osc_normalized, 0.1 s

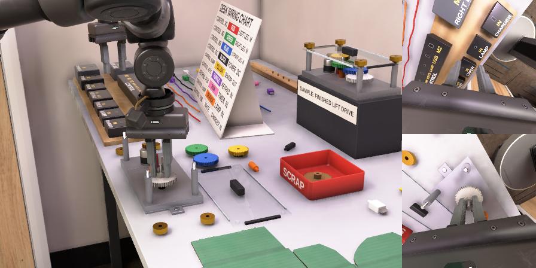R 442 -283 853, 0 0 -100, -92 40 0, 16. L 434 192 954, 0 0 -100, -94 -33 0, 35. Base. Camera 251 -1207 1272, 27 90 -35, 95 -30 -3

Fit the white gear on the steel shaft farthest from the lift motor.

[0.000, 0.000, -0.014, 0.000, 0.000, 0.000, 0.83, 0.000, 0.000, 0.000, 0.000, 0.000, 0.000, 0.36, 0.000, 0.000, 0.000]
